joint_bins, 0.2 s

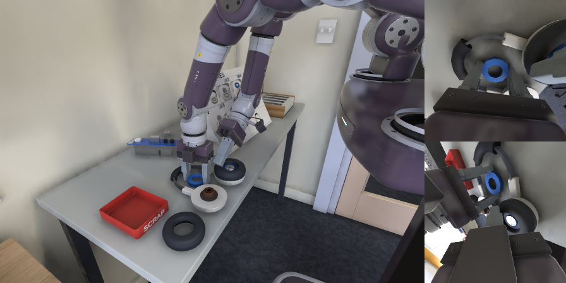R joints -5 39 56 76 100 44 -77, 432 -5 64, 17 70 -69, -17 -67 -72, 0. L joints -20 60 25 68 0 27 109, 488 37 16, 0 0 -100, -100 2 0, 56. Torso joints 781. Base. Camera 224 519 412, 36 -82 -45, -92 -39 -1

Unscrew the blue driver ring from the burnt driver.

128 128 128 128 128 128 128 0 128 128 128 128 128 128 128 191 128 128 128 128
